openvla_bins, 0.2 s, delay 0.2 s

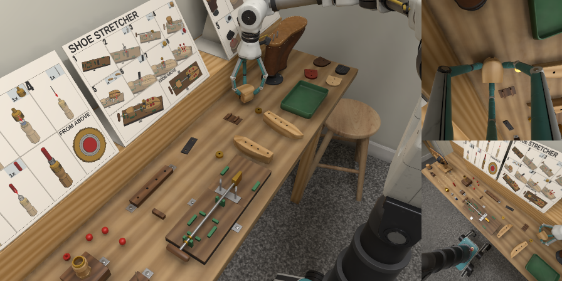R 130 -189 1324, 0 72 69, 10 69 -72, 52, tips 0 -31 199, 29 17 199, -28 17 199. Base. Camera 835, 0 -72 -69

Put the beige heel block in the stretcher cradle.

118 152 96 128 85 87 54 128 128 128 128 128 128 128 128 128 128 128 128
